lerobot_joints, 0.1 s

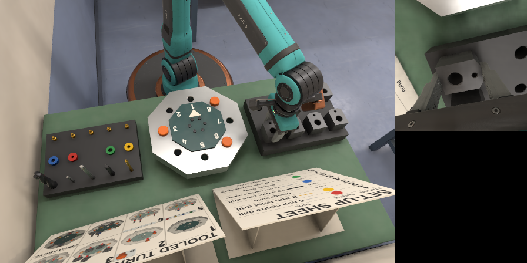R joints -32 -3 112 0 71 -68, 529 295 75, 0 0 -100, -98 -18 0, 58. Camera 905 34 777, -47 4 -88, 3 100 3
{"j1.pos": -32.3, "j2.pos": -2.6, "j3.pos": 111.6, "j4.pos": 0.0, "j5.pos": 71.0, "j6.pos": -68.2, "grip.pos": 52}

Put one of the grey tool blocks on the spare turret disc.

{"j1.pos": -32.3, "j2.pos": -2.6, "j3.pos": 111.5, "j4.pos": -0.3, "j5.pos": 71.1, "j6.pos": -68.0, "grip.pos": 43}
